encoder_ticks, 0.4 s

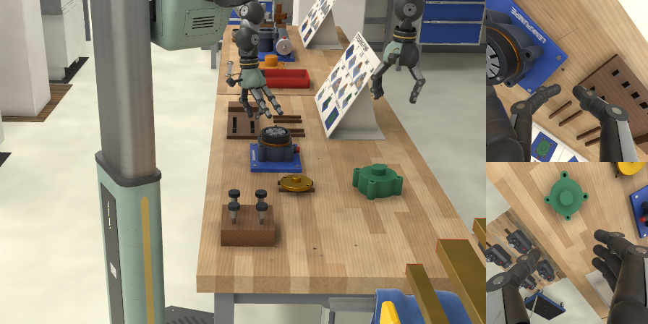R joints 109 42 -123 94 -71 14 16, 550 -292 258, -4 0 -100, -56 83 3, 75, tips 0 -47 145, 23 45 146, 0 45 147, -23 45 147. L joints 84 38 -122 123 -52 -23 86, 358 125 104, 3 -16 -99, -15 98 -16, 16, tips 0 17 145, 23 -103 129, 0 -16 147, -23 -102 129. Torso joints 922. Base. Camera -657 -1524 806, 47 78 -41, 86 -51 1
3284,2528,654,3118,1245,2209,2231,75,0,-47,145,23,45,146,0,45,147,-23,45,147,3005,2477,664,3449,1458,1792,3027,16,0,17,145,23,-103,129,0,-16,147,-23,-102,129,922,0,0,2048

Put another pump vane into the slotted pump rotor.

3281,2527,653,3117,1247,2208,2231,74,0,-47,145,23,46,146,0,46,147,-23,46,147,3002,2638,629,3371,1499,1890,2551,15,0,17,145,23,-102,130,0,-16,146,-23,-102,130,924,0,0,2048
